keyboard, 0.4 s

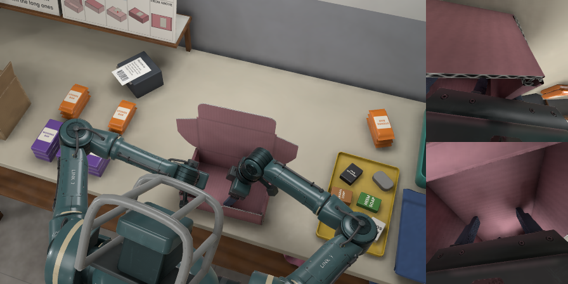R 19 1287 693, -34 94 10, -29 0 -96, 80. L -103 1281 748, 1 84 54, -94 -18 30, 32. Base. Camera 1305, -2 83 56, 100 3 0

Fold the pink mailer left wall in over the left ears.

L> a1 r48 s1 k11 q1 l3
